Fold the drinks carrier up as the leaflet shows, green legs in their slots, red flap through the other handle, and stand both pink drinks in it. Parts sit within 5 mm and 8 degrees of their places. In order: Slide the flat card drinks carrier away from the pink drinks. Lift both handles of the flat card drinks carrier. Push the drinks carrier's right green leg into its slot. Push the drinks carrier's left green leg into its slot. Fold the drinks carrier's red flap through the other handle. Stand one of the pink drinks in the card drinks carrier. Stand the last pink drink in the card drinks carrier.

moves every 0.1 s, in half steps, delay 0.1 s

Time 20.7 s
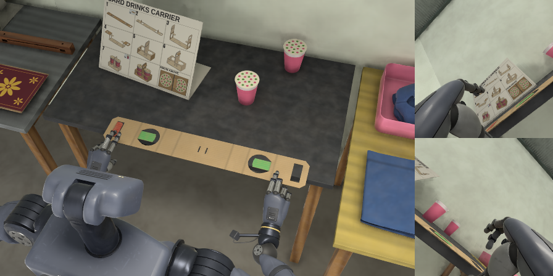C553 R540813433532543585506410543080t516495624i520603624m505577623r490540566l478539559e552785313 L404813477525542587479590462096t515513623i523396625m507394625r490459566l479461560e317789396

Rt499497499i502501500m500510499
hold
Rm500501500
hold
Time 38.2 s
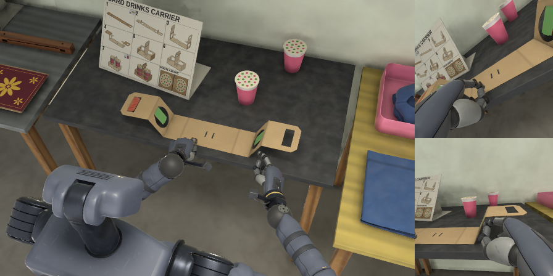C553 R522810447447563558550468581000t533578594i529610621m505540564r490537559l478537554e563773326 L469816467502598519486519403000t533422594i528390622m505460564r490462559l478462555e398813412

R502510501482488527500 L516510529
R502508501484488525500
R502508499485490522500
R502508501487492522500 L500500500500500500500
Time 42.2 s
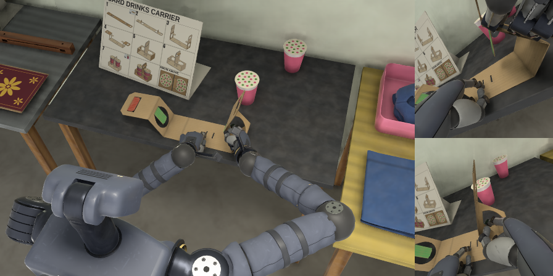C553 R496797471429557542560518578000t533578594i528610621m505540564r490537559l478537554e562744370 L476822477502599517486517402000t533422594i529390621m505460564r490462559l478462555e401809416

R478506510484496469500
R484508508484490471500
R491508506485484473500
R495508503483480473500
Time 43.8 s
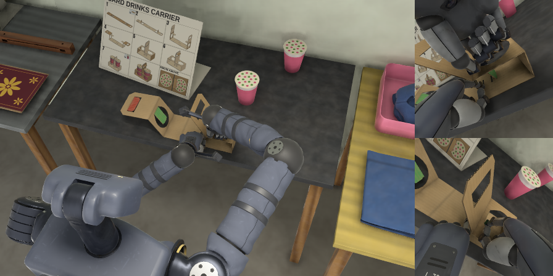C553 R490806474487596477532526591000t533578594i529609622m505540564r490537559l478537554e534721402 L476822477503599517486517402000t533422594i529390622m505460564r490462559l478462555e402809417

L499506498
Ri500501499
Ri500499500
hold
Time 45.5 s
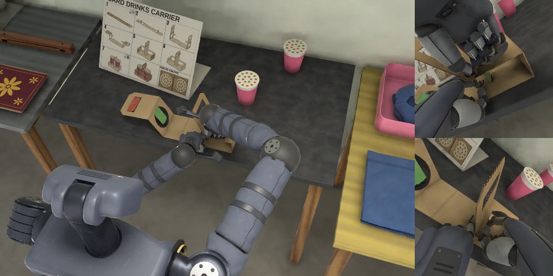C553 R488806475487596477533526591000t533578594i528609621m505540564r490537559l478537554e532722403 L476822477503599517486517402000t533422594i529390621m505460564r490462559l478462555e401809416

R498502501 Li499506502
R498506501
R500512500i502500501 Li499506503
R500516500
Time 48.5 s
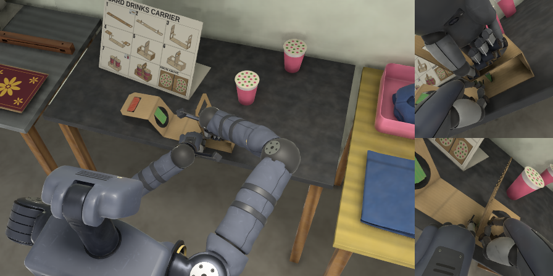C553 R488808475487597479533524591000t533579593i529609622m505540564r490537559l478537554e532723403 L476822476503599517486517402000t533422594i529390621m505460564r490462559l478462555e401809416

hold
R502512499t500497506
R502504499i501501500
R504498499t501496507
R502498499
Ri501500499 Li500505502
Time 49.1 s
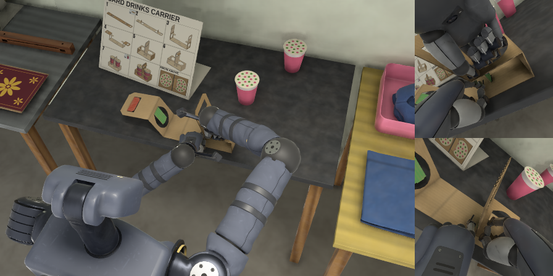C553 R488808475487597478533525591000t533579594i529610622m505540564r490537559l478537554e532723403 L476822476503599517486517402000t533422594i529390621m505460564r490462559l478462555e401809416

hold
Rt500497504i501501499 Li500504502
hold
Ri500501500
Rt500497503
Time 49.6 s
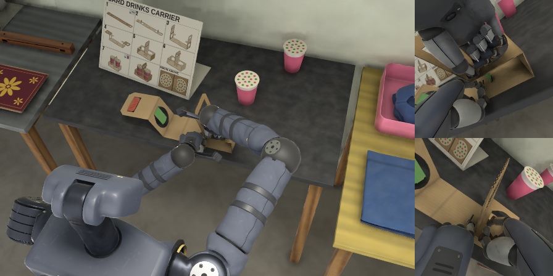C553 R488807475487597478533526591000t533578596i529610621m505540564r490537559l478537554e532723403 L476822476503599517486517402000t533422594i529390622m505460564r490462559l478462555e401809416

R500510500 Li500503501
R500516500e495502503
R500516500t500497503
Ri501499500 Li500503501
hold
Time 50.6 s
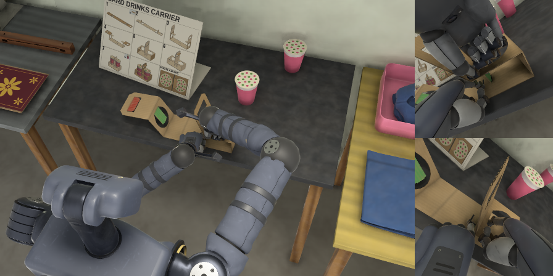C553 R488808475487597478533525591000t533577594i529610621m505540564r490537559l478537554e532722403 L476822476503599517486517402000t533422594i529390621m505460564r490462559l478462555e401810416

hold
hold
Ri500501500 Li499504501
hold
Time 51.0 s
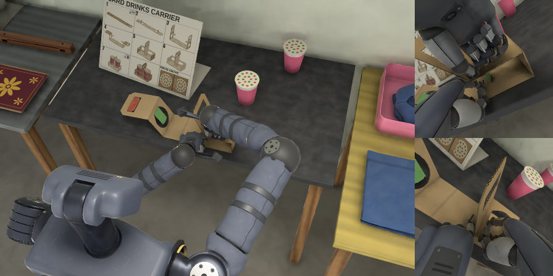C553 R489807474487597477533526591000t533577596i529610622m505540564r490537559l478537554e532722403 L476822476503599517486517402000t533422594i529390622m505460564r490462559l478462555e401810416

R500504500t500499502
R500506500i500499500
R500512500i500498500
R500518500t500499501
R502518499i501500499
Ri501499500
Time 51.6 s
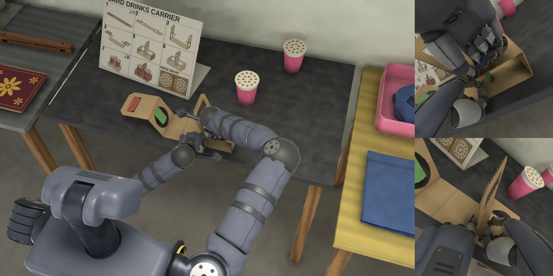C553 R488808474487597478533525591000t532578593i528610621m505540564r490537559l478537554e532723403 L476822476502599517486517402000t533422594i529390621m505460564r490462559l478462555e401810417

hold
Ri501499500
Rt500497505
Rt500497506
hold
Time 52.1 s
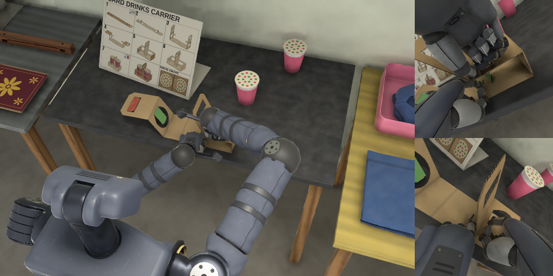C553 R488808474487597479533525591000t532579592i529608621m505540564r490537559l478537554e532723403 L476822476502599517486517402000t533422594i529390621m505460564r490462559l478462555e401810416

hold
Rt501496507
hold
Li500504502
Rt501496508
R500514500
R501516502t501495508
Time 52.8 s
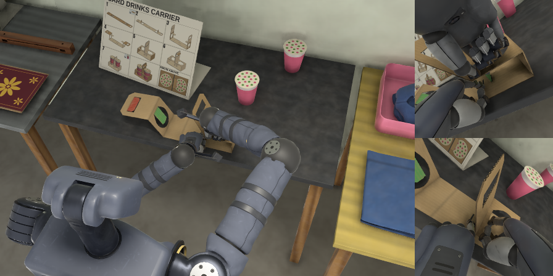C553 R488808474487597479533524591000t533579593i529608621m505540564r490537559l478537554e532723403 L476822476502599517486517402000t533422594i529390622m505460564r490462559l478462555e401810417

Ri500501500 Li500504501
hold
Rt500494508
Ri501502500
R502514499
R504508499
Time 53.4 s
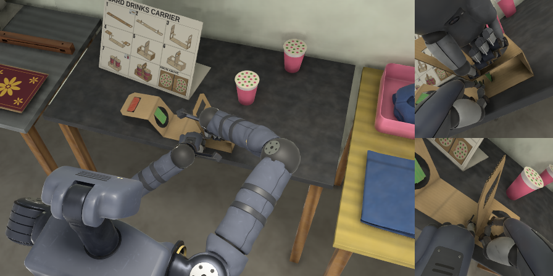C553 R488808475487597480533524591000t532579593i529609622m505540564r490537559l478537554e532723403 L476822476503599517486517402000t533422594i529390621m505460564r490462559l478462555e401810416

R504500499i501502499
Rt501494508i501502499 Li499504501
Ri501502499
hold
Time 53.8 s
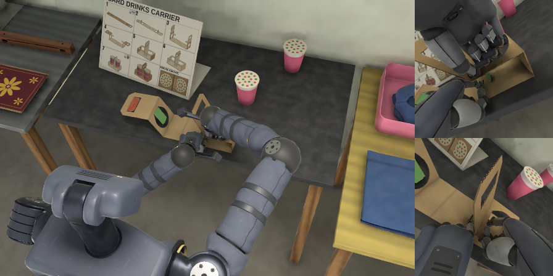C553 R489808475487597478533525591000t533578595i529612621m505540564r490537559l478537554e532723403 L476822476503599517486517402000t533422594i529390621m505460564r490462559l478462555e401810417

Li500504502
Rt500496505i500499500
hold
Ri500499500
R499514498t500496504i500498500 Li500504501
R499520498t500497504
hold
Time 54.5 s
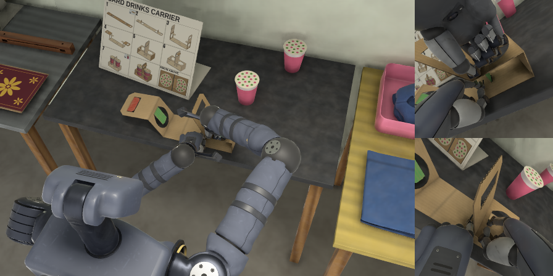C553 R489808475487597478533525591000t533577595i529611621m505540564r490537559l478537554e532723403 L476822476503599517486517402000t533422594i529391622m505460564r490462559l478462555e401810417

Ri500498501
hold
hold
R502516501t501497506
R502518501i501500500
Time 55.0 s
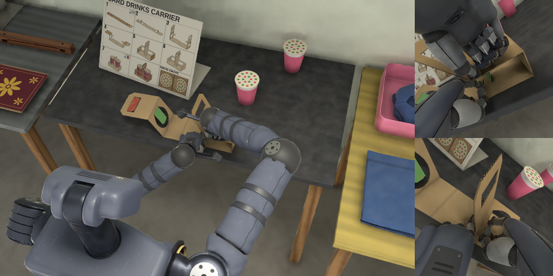C553 R489808474487597479533524591000t532578594i528608622m505540564r490537559l478537554e532723403 L476822476502599517486517402000t533422594i529390621m505460564r490462559l478462555e401810417

hold
hold
R502510501i501501500
R502504501 Li499504502
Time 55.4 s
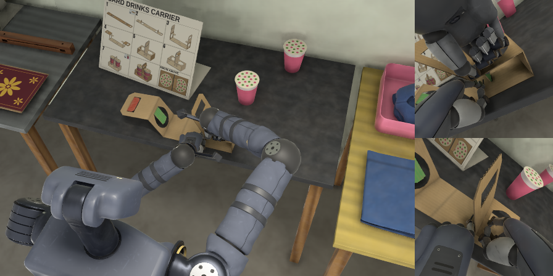C553 R489808474487597480533524592000t533578593i529609622m505540564r490537559l478537554e532723403 L476822476502599517486517402000t533422594i529390621m505460564r490462559l478462555e401809417

R502504501
hold
hold
R500506500t500497504i500501500
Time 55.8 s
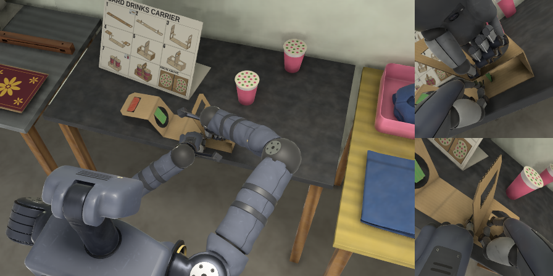C553 R489808474487597478533525591000t533578595i529609622m505540564r490537559l478537554e533723403 L476822476503599517486517402000t533422594i529390622m505460564r490462559l478462555e401810417

R500508500 Li500503501
R502514499
R502520499i500501500
Rt500498504i501501499
Ri501501499
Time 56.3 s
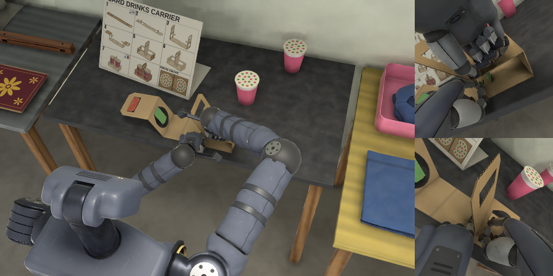C553 R489808474487597479533524591000t533578593i529611621m505540564r490537559l478537554e533723403 L476822476502599517486517402000t533422594i529390622m505460564r490462559l478462555e401810417

Ri501501499 Li500503501
R504516501i500499500
hold
R504508501e495498503 Li499504500
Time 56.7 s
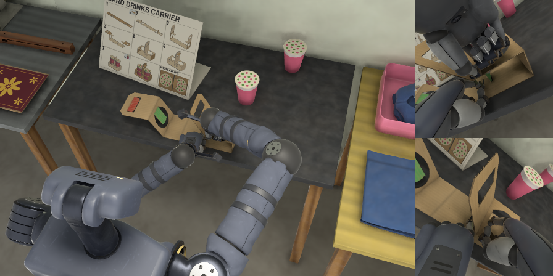C553 R489808474487597479533524591000t533578593i529610621m505540564r490537559l478537554e533723403 L476822476502599517486517402000t533422594i529390621m505460564r490462559l478462555e401810417

R504502501
Rt500497506
Rt500497505 Li500505501
Li500504501
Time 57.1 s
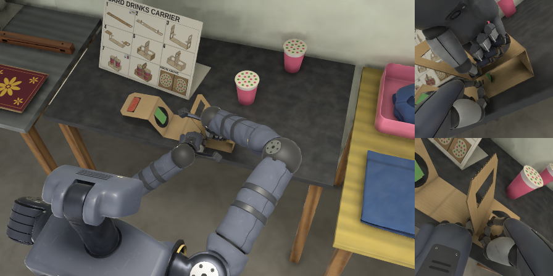C553 R489808474487597478533525591000t532578594i529610621m505540564r490537559l478537554e533722403 L476822476502599517486517402000t533422594i528391620m505460564r490462559l478462555e402809417

hold
R500504500 Li500503502
hold
R500506500t501498503
R500510500
hold
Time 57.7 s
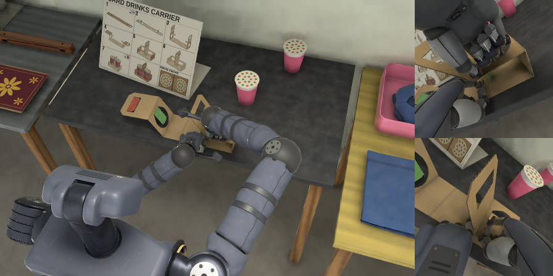C553 R489808474487597478533525591000t533578595i529610621m505540564r490537559l478537554e533723403 L476822476502599517486517402000t533422594i529391621m505460564r490462559l478462555e401809417

Li500503502
Rt500497503i501500501
hold
hold
R499506502i501501499 Li500502501
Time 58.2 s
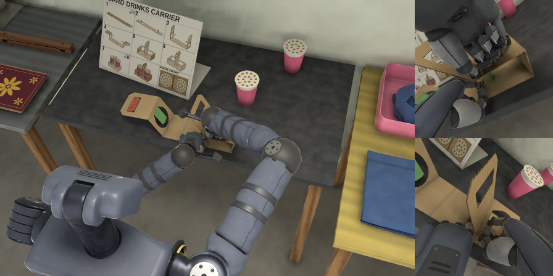C553 R489808474487597478533525591000t533578594i529611622m505540564r490537559l478537554e533723403 L476822476502599517486517402000t533422594i529390622m505460564r490462559l478462555e402809416

R497506503i501500500
R494508502t501498503i501501499 Li500501500
R492508502 Li500503501
Ri500499500 Li500502500
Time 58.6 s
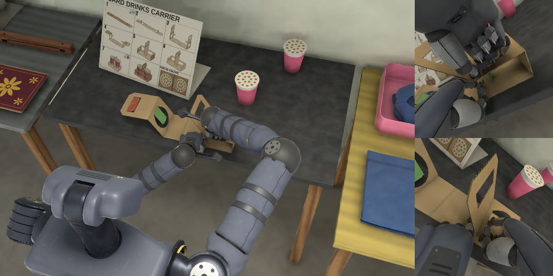C553 R489808474487597478533525591000t532578594i529610622m505540564r490537559l478537554e532723403 L476822476502599517486517402000t533422594i529390622m505460564r490462559l478462555e401809416

hold
Rt501498504
Ri502500499
hold
R504506499
R510502497i503500500 Li500503501
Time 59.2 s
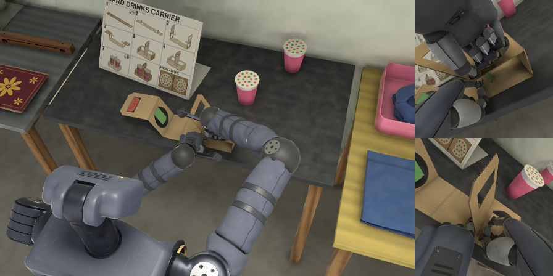C553 R489808474487597478533525591000t532578594i528609621m505540564r490537559l478537554e532723403 L476822476502599517486517402000t533422594i528390621m505460564r490462559l478462555e401809416

R515500496t501497505
R517498495 L500502500
R514498496i499501500 L498498501
R508498498t499498503 L494494502
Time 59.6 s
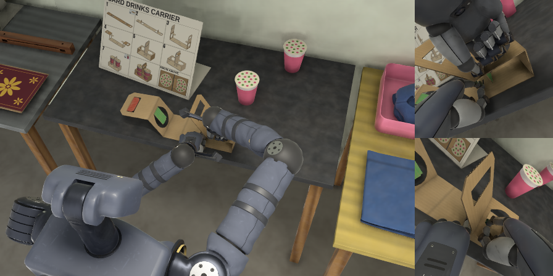C553 R490808474487597478533526591000t534578595i530609621m505540564r490537559l478537554e534723402 L476822476502599517486517402000t533422594i529390621m505460564r490462559l478462555e401809417

R504492499t499499502 L483488505i500502501
R504486499t499499501i499500500 L477486508i500501501
R502488499t499501498 L483492505i500499500
Rt500502497 L494496502i500498499
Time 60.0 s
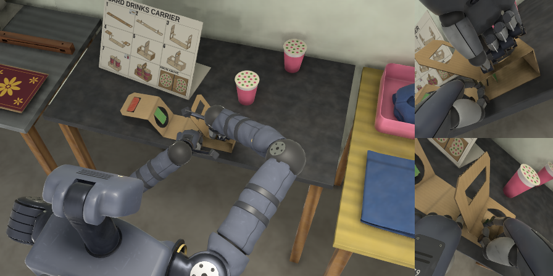C553 R492806473487596477533526591000t533576598i529610621m505540564r490537559l478537554e535722401 L473820477502599516486516402000t533422594i529392622m505460564r490462559l478462555e400809417

Rt500502497
hold
R500496500 L497498495499500498500
R502474499 L477488467498500494500
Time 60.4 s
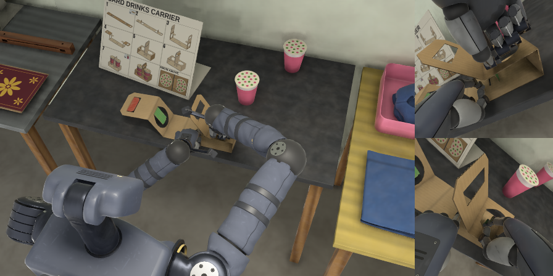C553 R493806473487596477533526591000t533578595i529610621m505540564r490537559l478537554e535722401 L472819478502599516486516402000t533422594i529390621m505460564r490462559l478462555e400809418

R506450498502498499500e505472486 L457480439497502488500e454526475
R507452494508494500500e511470480 L447482439494502483500e431520487
R506470490514492498500 L445488456492502477500e417510499
R504494491520488499500 L445496481489504474500e415510491
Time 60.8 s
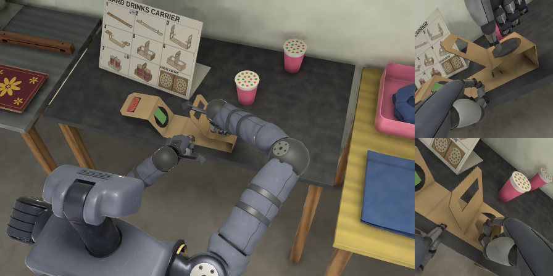C553 R493798473488597479531524592000t533578595i529610621m505540564r490537559l478537554e536717398 L465816468510599513486515402000t533422594i529390621m505460564r490462559l478462555e390813414

R501508489527484499500 L444500500488504470500e420512478
R498514484531482500500 L445502510488504468500e422510471
R495516483531480500500 L447500512488504468500
R496518486531480500500 L447500512489504468500
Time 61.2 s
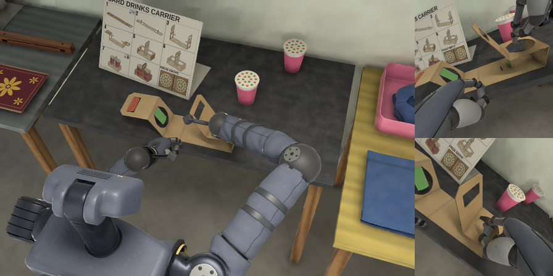C553 R494798471490599497520505598000t533578595i529610621m505540564r490537559l478537554e542716392 L454815466532595505486510401000t533422594i529390621m505460564r490462559l478462555e372816410

R499522490531482500500 L448504514489502468500
R502524493531482500500 L451504517489502468500
R504524493531482498500 L454502520489504468500
R504524493531482498500 L457500524488504468500
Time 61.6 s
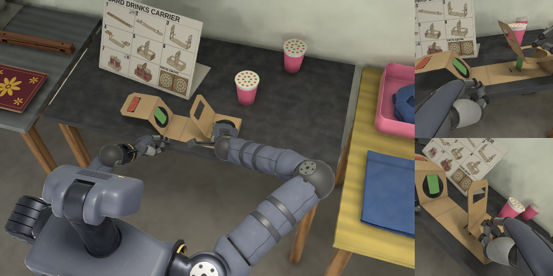C553 R493802469489598516508485599000t533578595i529610621m505540564r490537559l478537554e551725386 L444815468551586497486505401000t533422594i529390621m505460564r490462559l478462555e358816403

R502524493529482501500 L455500526488504468500
R503516497519488501500 L455500526489504468500
L459500525489502468500
R500500500502500499500 L459502523489502466500
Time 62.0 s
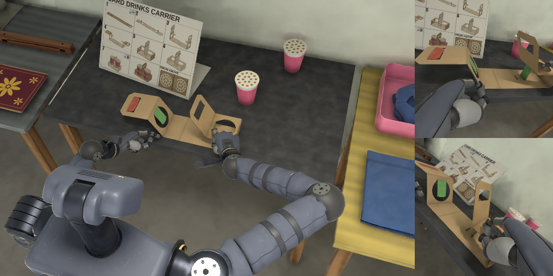C553 R494807469486593535494464593000t533578595i529610621m505540564r490537559l478537554e557739380 L434814474572568487483500401000t533422594i529390621m505460564r490462559l478462555e347813398

R500500500 L460502521489502468500
L476500512493502481500
hold
hold
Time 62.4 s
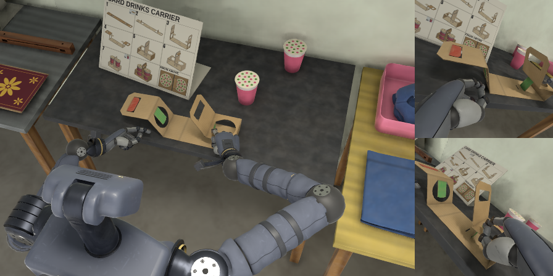C553 R494807469486592536494463593000t533578595i529610621m505540564r490537559l478537554e558739379 L427814478585550482481497402000t533422594i529390621m505460564r490462559l478462555e343812396

hold
R498508499e497498505 L513500526
R498518499 L526500553
R500522500 L532500566
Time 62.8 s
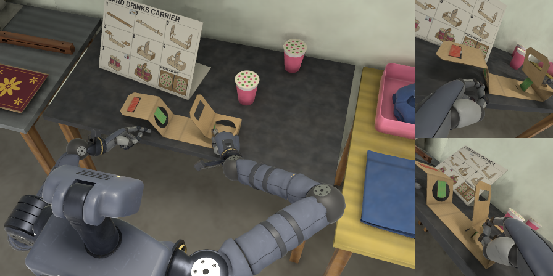C553 R494807468486592536494463593000t533578595i529610621m505540564r490537559l478537554e557739380 L428814480585550482481497402000t533422594i529390621m505460564r490462559l478462555e344812398

R500520500 L531500562
R500510500 L518498537
L505498511
hold
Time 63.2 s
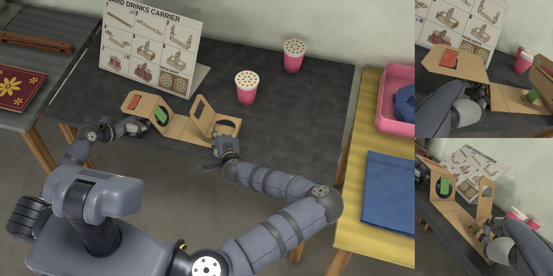C553 R494811469486592537494462592000t533578595i529612620m505540564r490537559l478537554e557742380 L434814492584550481480496402000t533422594i529390621m505460564r490462559l478462555e352811409

hold
Ri500497502
Ri500496502 L504502499
L523504494495502495500
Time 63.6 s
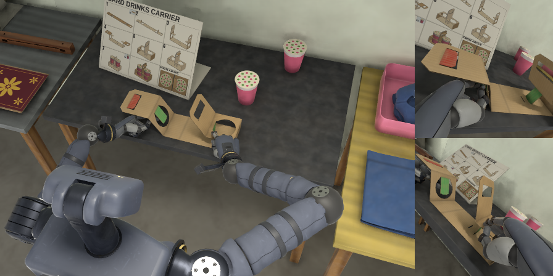C553 R494811469486592537494462592000t533578595i529612620m505540564r490537559l478537554e557742380 L434814492584550482481497402000t533422594i529390621m505460564r490462559l478462555e352811409

L541508489490506492500
Ri500496502 L541506489485512491500
L534498489479516491500
L527494493477520491500
